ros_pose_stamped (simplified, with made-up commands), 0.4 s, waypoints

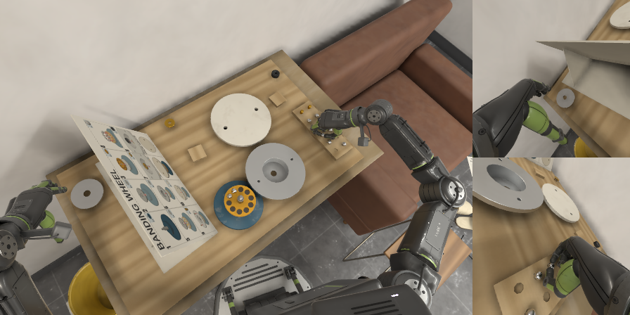R 556 -286 24, 1 0 -100, 59 81 0, 3, tips 18 32 106, 18 58 108, 6 43 72, -10 40 63, -21 39 57. L 450 522 220, 0 -1 -100, -100 9 0, 96, tips 15 12 123, 21 -106 124, 4 -106 125, -13 -107 122, -28 -104 102. Base. Camera 201 222 904, 37 -19 -91, -30 -95 8
right_pose: {position: {x: 0.5556, y: -0.2864, z: 0.0242}, orientation: {x: 0.310, y: 0.951, z: 0.000, w: 0.003}}
right_gripper: {position: 0.0033}
right_thumb: {thumb_x: 0.0179, thumb_y: 0.0322, thumb_z: 0.1063}
right_index: {index_x: 0.0184, index_y: 0.0578, index_z: 0.1079}
right_middle: {middle_x: 0.0065, middle_y: 0.0432, middle_z: 0.0720}
right_ring: {ring_x: -0.0100, ring_y: 0.0403, ring_z: 0.0633}
right_little: {little_x: -0.0210, little_y: 0.0391, little_z: 0.0573}
left_pose: {position: {x: 0.4498, y: 0.5217, z: 0.2196}, orientation: {x: 0.676, y: -0.737, z: 0.004, w: 0.003}}
left_gripper: {position: 0.0960}
left_thumb: {thumb_x: 0.0150, thumb_y: 0.0120, thumb_z: 0.1231}
left_index: {index_x: 0.0211, index_y: -0.1056, index_z: 0.1242}
left_middle: {middle_x: 0.0040, middle_y: -0.1062, middle_z: 0.1253}
left_ring: {ring_x: -0.0125, ring_y: -0.1069, ring_z: 0.1215}
left_little: {little_x: -0.0281, little_y: -0.1044, little_z: 0.1022}
base: {forward: 0.0000, left: 0.0000, turn_left: 0.000}

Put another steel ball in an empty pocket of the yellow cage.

right_pose: {position: {x: 0.5512, y: -0.2757, z: 0.0433}, orientation: {x: 0.311, y: 0.951, z: 0.001, w: 0.004}}
right_gripper: {position: 0.0000}
right_thumb: {thumb_x: 0.0182, thumb_y: 0.0416, thumb_z: 0.1025}
right_index: {index_x: 0.0202, index_y: 0.0470, index_z: 0.1021}
right_middle: {middle_x: 0.0065, middle_y: 0.0432, middle_z: 0.0673}
right_ring: {ring_x: -0.0100, ring_y: 0.0403, ring_z: 0.0588}
right_little: {little_x: -0.0200, little_y: 0.0391, little_z: 0.0543}
left_pose: {position: {x: 0.4498, y: 0.5216, z: 0.2197}, orientation: {x: 0.676, y: -0.737, z: 0.004, w: 0.002}}
base: {forward: 0.0001, left: -0.0001, turn_left: 0.000}
